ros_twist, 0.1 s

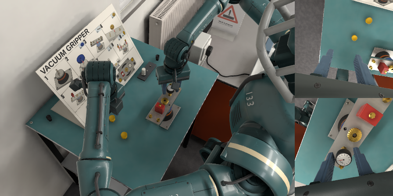R 382 -17 118, 0 0 -100, 65 76 0, 39. L 434 251 221, 0 0 -100, 9 -100 0, 44. Base. Camera 121 498 892, 33 -46 -82, -81 -59 1

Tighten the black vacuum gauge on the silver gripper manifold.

right_twist: {linear: {x: 0.000, y: 0.000, z: 0.000}, angular: {x: 0.00, y: 0.00, z: 1.96}}
right_gripper: {position: 0.039}
left_twist: {linear: {x: 0.000, y: 0.000, z: 0.000}, angular: {x: 0.00, y: 0.00, z: 0.00}}
left_gripper: {position: 0.044}
cmd_vel: {linear: {x: 0.000, y: 0.000}, angular: {z: 0.00}}
